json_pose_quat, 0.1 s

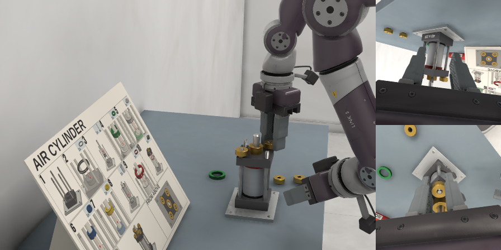R 455 -46 139, 0 1 -100, -87 50 1, 24. L 367 73 88, 66 -48 -57, 59 81 0, 42. Base. Camera 173 1162 633, 34 -87 -35, -93 -37 1
{"right": {"position": [0.455, -0.046, 0.139], "rotation": [0.002, -0.502, 0.865, 0.007], "gripper": 0.024}, "left": {"position": [0.367, 0.073, 0.088], "rotation": [0.439, 0.274, 0.843, -0.145], "gripper": 0.042}, "base": [0.000, 0.000, 0.000]}

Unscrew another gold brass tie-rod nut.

{"right": {"position": [0.461, -0.048, 0.139], "rotation": [0.002, -0.715, 0.699, 0.004], "gripper": 0.000}}
